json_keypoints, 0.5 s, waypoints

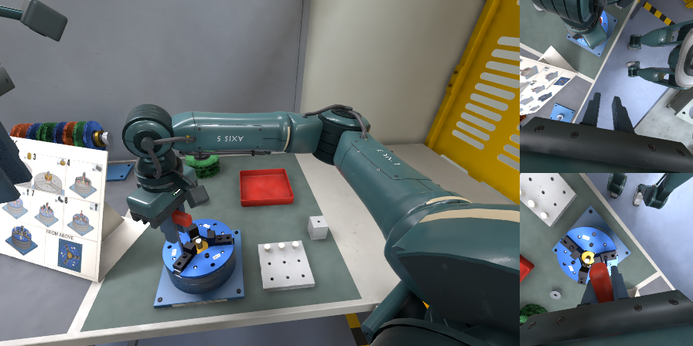R 443 -113 170, 3 1 -100, -50 87 0, 17. L 399 31 379, 0 0 -100, -96 27 0, 22. Base. Head -37 34. Camera 100 -53 517, 66 -50 -57, -60 -80 0
{"right": {"points": [439.3, -114.5, 289.8, 452.1, -129.1, 169.9, 433.6, -96.7, 169.8]}, "left": {"points": [398.2, 31.2, 499.5, 378.4, 36.8, 379.4, 418.8, 25.6, 379.5]}, "base": [0.0, 0.0, 0.000], "head": [-0.648, 0.602]}

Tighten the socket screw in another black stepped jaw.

{"right": {"points": [439.2, -115.5, 282.8, 448.8, -121.0, 162.9, 435.4, -106.2, 162.8]}, "left": {"points": [398.3, 31.1, 499.3, 378.5, 36.7, 379.3, 418.8, 25.5, 379.4]}, "base": [0.1, -0.2, 0.000]}
